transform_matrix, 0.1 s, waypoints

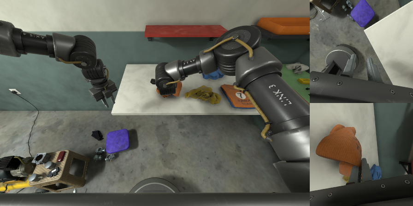R 693 -97 945, 82 -18 -54, 55 0 84, 4. L 522 242 944, 0 0 -100, 73 -69 0, 28. Base. Head 0 49. Camera 129 0 1394, 66 0 -75, 0 -100 0
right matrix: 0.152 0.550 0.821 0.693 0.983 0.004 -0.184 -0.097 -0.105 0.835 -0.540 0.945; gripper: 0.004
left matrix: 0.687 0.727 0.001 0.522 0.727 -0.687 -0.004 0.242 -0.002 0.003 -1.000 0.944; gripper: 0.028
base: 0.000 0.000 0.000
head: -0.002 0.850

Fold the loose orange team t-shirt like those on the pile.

right matrix: 0.143 0.615 0.775 0.650 0.982 0.011 -0.189 -0.098 -0.125 0.788 -0.602 0.905; gripper: 0.000
head: -0.005 0.849
